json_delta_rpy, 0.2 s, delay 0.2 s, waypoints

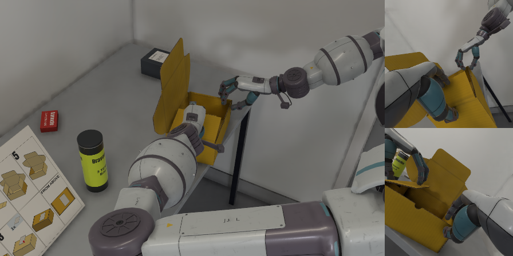R 619 -403 903, 52 10 -85, 83 17 53, 25, tips 22 38 152, 30 77 154, 5 89 154. L 648 -185 923, 21 -46 -87, -35 79 -50, 76, tips 21 -11 154, 30 -107 155, 6 -108 154. Base. Camera 204 752 1810, 33 -69 -65, -88 -47 4

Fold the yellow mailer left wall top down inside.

{"right": {"position": {"x": 0.9, "y": -0.6, "z": -9.9}, "rotation": {"roll": 0.5, "pitch": 1.3, "yaw": 0.2}, "grip": 0.19, "thumb": {"thumb_x": 0.0, "thumb_y": -0.6, "thumb_z": 0.4}, "index": {"index_x": 0.0, "index_y": 0.4, "index_z": 0.0}, "middle": {"middle_x": 0.5, "middle_y": -5.4, "middle_z": 0.6}}, "left": {"position": {"x": 3.9, "y": -3.8, "z": -12.5}, "rotation": {"roll": 2.3, "pitch": 1.7, "yaw": -4.7}, "grip": 0.68, "thumb": {"thumb_x": 0.5, "thumb_y": 4.4, "thumb_z": -0.6}, "index": {"index_x": 0.1, "index_y": -1.9, "index_z": 0.1}, "middle": {"middle_x": 0.0, "middle_y": -1.0, "middle_z": 0.0}}, "base": {"forward": -0.3, "left": -0.3, "turn_left": 0.0}}
